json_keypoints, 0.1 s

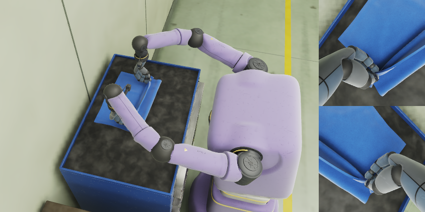R 589 -134 37, -64 6 -76, 76 -7 -64, 0, tips 18 33 105, 26 48 106, 7 48 106. L 609 123 39, -64 6 -76, -76 8 65, 0, tips 18 -34 105, 26 -48 106, 7 -48 106. Camera 299 835 1160, 14 -59 -80, -97 -24 0
{"right": {"points": [666.4, -141.2, 129.2, 581.8, -133.0, 43.9, 597.0, -134.4, 31.0], "thumb": [18.1, 33.3, 104.9], "index": [26.3, 48.2, 105.6], "middle": [7.2, 48.2, 105.6]}, "left": {"points": [685.9, 115.9, 130.2, 601.2, 124.2, 45.0, 616.3, 122.7, 32.1], "thumb": [17.8, -33.7, 104.6], "index": [26.3, -48.4, 105.7], "middle": [7.2, -48.4, 105.7]}}

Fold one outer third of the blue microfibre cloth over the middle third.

{"right": {"points": [663.1, -140.6, 137.3, 579.6, -132.6, 50.8, 596.1, -134.3, 37.4], "thumb": [17.1, 30.3, 104.9], "index": [26.3, 52.2, 105.6], "middle": [7.2, 53.2, 106.6]}, "left": {"points": [681.3, 115.2, 137.7, 598.2, 124.2, 51.0, 614.8, 122.6, 37.6], "thumb": [16.8, -30.7, 104.6], "index": [26.3, -52.4, 105.7], "middle": [7.2, -53.4, 105.7]}}
